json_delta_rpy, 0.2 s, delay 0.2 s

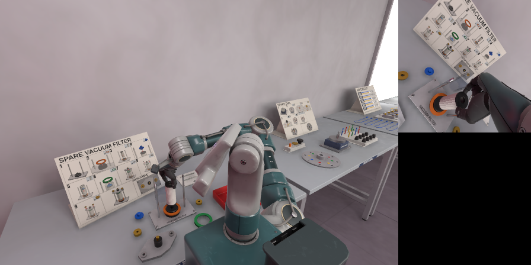R 462 11 159, 4 -16 -99, 96 26 0, 22, tips 15 20 124, 15 70 125, 6 45 63, -10 42 56, -22 42 51. Base. Camera -204 253 657, 80 -47 -37, -51 -86 -2

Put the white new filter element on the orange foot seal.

{"arm": {"position": {"x": 0.9, "y": -0.8, "z": -4.5}, "rotation": {"roll": 0.4, "pitch": 0.4, "yaw": 0.0}, "grip": 0.08}}
